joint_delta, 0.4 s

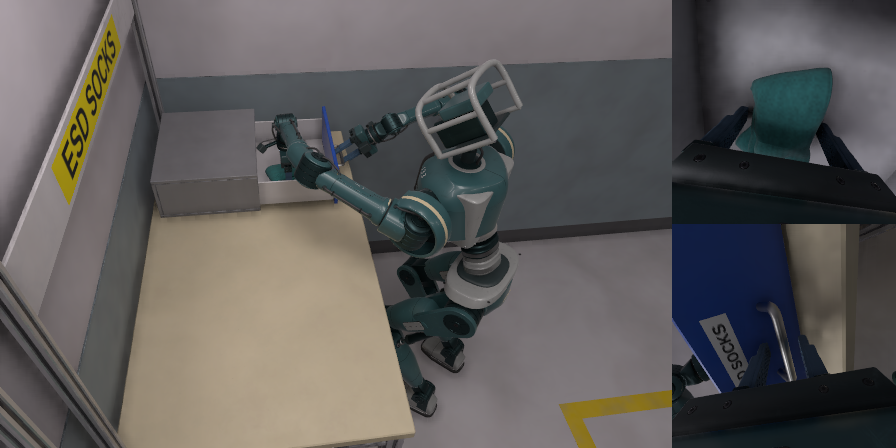R joints 83 51 -87 123 -128 44 -48, 492 -57 885, 58 57 -58, -41 -41 -82, 40. L joints 107 13 -118 58 117 -80 83, 589 115 859, 0 0 -100, 70 -71 0, 96. Torso joints 256. Base. Camera -316 1117 1993, 40 -58 -71, -80 -60 3

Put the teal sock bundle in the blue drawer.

R533576521569566512477500 L528505518501506464500500 B500500500
